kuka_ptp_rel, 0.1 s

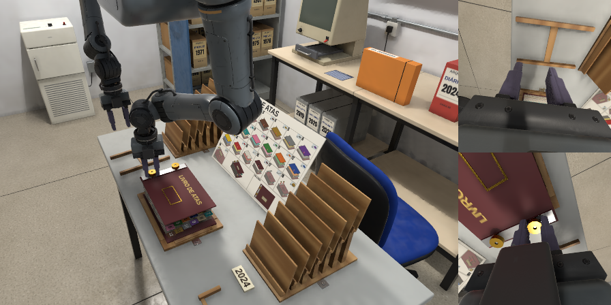R joints 14 -1 -109 82 -48 -72 -98, -33 78 110, 0 0 -100, -96 27 0, 23. L joints -49 73 -54 116 14 -28 -19, -60 332 163, 0 -15 -99, 100 0 0, 41. Torso joints 719. Base. Camera -231 -797 773, 40 72 -57, 88 -48 0

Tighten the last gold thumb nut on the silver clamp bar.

R: PTP_REL {A1 -1.58, A2 1.42, A3 1.29, A4 0.86, A5 5.38, A6 -1.13, A7 6.21}
R: GRIP(0.0)
